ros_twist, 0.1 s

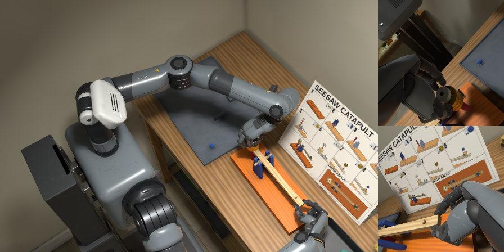R 509 -335 113, 2 93 -37, 97 -11 -22, 7, tips 17 29 123, 25 59 125, 6 45 63, -14 43 56. L 506 -63 169, 0 0 -100, 97 -23 0, 37, tips 17 -20 123, 26 -73 125, 6 -73 124, -13 -41 66. Camera -1 -751 1562, 21 52 -83, 85 -52 -11

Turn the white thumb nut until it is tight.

right_twist: {linear: {x: 0.000, y: 0.000, z: 0.000}, angular: {x: 0.00, y: 0.00, z: 0.00}}
right_gripper: {position: 0.000}
right_thumb: {thumb_x: 0.000, thumb_y: 0.000, thumb_z: 0.000}
right_index: {index_x: 0.000, index_y: 0.000, index_z: 0.000}
right_middle: {middle_x: 0.000, middle_y: 0.000, middle_z: 0.000}
right_ring: {ring_x: 0.000, ring_y: 0.000, ring_z: 0.000}
left_twist: {linear: {x: 0.000, y: 0.000, z: 0.000}, angular: {x: 0.00, y: 0.00, z: 0.87}}
left_gripper: {position: 0.037}
left_thumb: {thumb_x: 0.000, thumb_y: 0.000, thumb_z: 0.000}
left_index: {index_x: 0.000, index_y: 0.000, index_z: 0.000}
left_middle: {middle_x: 0.000, middle_y: 0.000, middle_z: 0.000}
left_ring: {ring_x: 0.000, ring_y: 0.000, ring_z: 0.000}
